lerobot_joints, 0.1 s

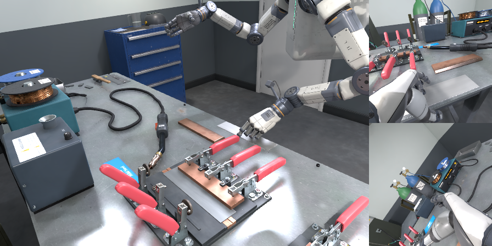R joints 31 33 -7 99 -96 58 -121, 527 -99 399, 3 99 -11, 98 -5 -20, 96, tips 15 -12 123, 21 106 124, 4 106 125, -13 107 122, -28 104 102. L joints -35 28 -38 110 -63 -54 133, 259 143 7, 44 -28 -85, -70 -71 -13, 51, tips 15 -2 124, 16 -93 125, 6 -44 75, -10 -40 66, -21 -39 60. Torso joints 682. Camera 326 1082 547, 16 -87 -46, -99 -14 -8
{"right_j1.pos": 30.7, "right_j2.pos": 32.5, "right_j3.pos": -7.3, "right_j4.pos": 99.1, "right_j5.pos": -96.2, "right_j6.pos": 58.4, "right_j7.pos": -121.1, "right_grip.pos": 100, "right_thumb_x.pos": 15.0, "right_thumb_y.pos": -11.9, "right_thumb_z.pos": 123.1, "right_index_x.pos": 21.1, "right_index_y.pos": 105.6, "right_index_z.pos": 124.2, "right_middle_x.pos": 3.9, "right_middle_y.pos": 106.2, "right_middle_z.pos": 125.3, "right_ring_x.pos": -12.5, "right_ring_y.pos": 106.7, "right_ring_z.pos": 121.6, "right_little_x.pos": -28.1, "right_little_y.pos": 104.4, "right_little_z.pos": 102.2, "left_j1.pos": -34.8, "left_j2.pos": 28.2, "left_j3.pos": -37.6, "left_j4.pos": 110.1, "left_j5.pos": -62.7, "left_j6.pos": -53.8, "left_j7.pos": 133.0, "left_grip.pos": 53, "left_thumb_x.pos": 15.3, "left_thumb_y.pos": -1.7, "left_thumb_z.pos": 124.0, "left_index_x.pos": 15.5, "left_index_y.pos": -92.6, "left_index_z.pos": 125.0, "left_middle_x.pos": 6.3, "left_middle_y.pos": -43.6, "left_middle_z.pos": 74.6, "left_ring_x.pos": -9.7, "left_ring_y.pos": -40.0, "left_ring_z.pos": 66.2, "left_little_x.pos": -21.2, "left_little_y.pos": -39.2, "left_little_z.pos": 59.5, "t1.pos": 682.3}

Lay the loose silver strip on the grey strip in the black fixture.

{"right_j1.pos": 30.7, "right_j2.pos": 32.5, "right_j3.pos": -7.3, "right_j4.pos": 99.1, "right_j5.pos": -96.2, "right_j6.pos": 58.4, "right_j7.pos": -121.1, "right_grip.pos": 100, "right_thumb_x.pos": 14.9, "right_thumb_y.pos": -11.9, "right_thumb_z.pos": 123.1, "right_index_x.pos": 21.1, "right_index_y.pos": 105.6, "right_index_z.pos": 124.2, "right_middle_x.pos": 3.9, "right_middle_y.pos": 106.2, "right_middle_z.pos": 125.3, "right_ring_x.pos": -12.6, "right_ring_y.pos": 106.7, "right_ring_z.pos": 121.6, "right_little_x.pos": -28.1, "right_little_y.pos": 104.3, "right_little_z.pos": 102.2, "left_j1.pos": -34.8, "left_j2.pos": 28.3, "left_j3.pos": -37.5, "left_j4.pos": 110.2, "left_j5.pos": -62.5, "left_j6.pos": -53.7, "left_j7.pos": 133.0, "left_grip.pos": 53, "left_thumb_x.pos": 15.3, "left_thumb_y.pos": -2.2, "left_thumb_z.pos": 124.3, "left_index_x.pos": 15.4, "left_index_y.pos": -92.1, "left_index_z.pos": 124.9, "left_middle_x.pos": 6.3, "left_middle_y.pos": -43.6, "left_middle_z.pos": 74.2, "left_ring_x.pos": -9.7, "left_ring_y.pos": -40.0, "left_ring_z.pos": 65.5, "left_little_x.pos": -20.6, "left_little_y.pos": -39.2, "left_little_z.pos": 59.6, "t1.pos": 682.3}
